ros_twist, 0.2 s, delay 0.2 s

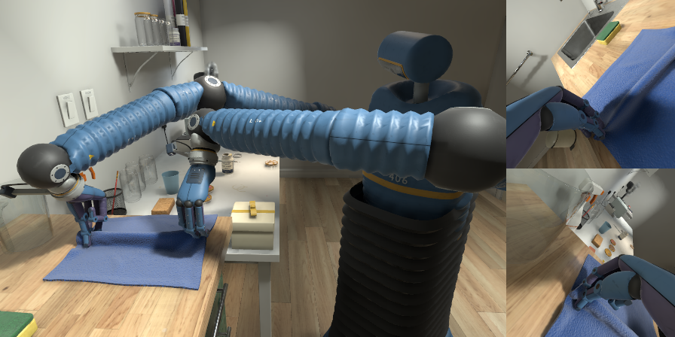R 913 -366 177, 3 4 -100, -71 -70 -5, 1, tips 13 24 144, 23 40 140, 6 40 141, -9 34 59. L 732 -171 208, -6 -5 -100, -78 -62 8, 0, tips 13 -29 144, 23 -40 141, 5 -41 141, -10 -42 138. Camera 1016 381 585, -60 -72 -36, -76 65 -3

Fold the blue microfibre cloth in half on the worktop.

right_twist: {linear: {x: -0.001, y: -0.001, z: 0.077}, angular: {x: 0.00, y: 0.00, z: 0.00}}
right_gripper: {position: 0.000}
right_thumb: {thumb_x: 0.000, thumb_y: 0.000, thumb_z: 0.000}
right_index: {index_x: 0.000, index_y: 0.000, index_z: 0.000}
right_middle: {middle_x: 0.000, middle_y: 0.000, middle_z: 0.000}
right_ring: {ring_x: 0.000, ring_y: 0.000, ring_z: 0.000}
left_twist: {linear: {x: 0.000, y: 0.000, z: 0.000}, angular: {x: 0.00, y: 0.00, z: 0.00}}
left_gripper: {position: 0.000}
left_thumb: {thumb_x: 0.000, thumb_y: 0.000, thumb_z: 0.000}
left_index: {index_x: 0.000, index_y: 0.000, index_z: 0.000}
left_middle: {middle_x: 0.000, middle_y: 0.000, middle_z: 0.000}
left_ring: {ring_x: 0.000, ring_y: 0.000, ring_z: 0.000}
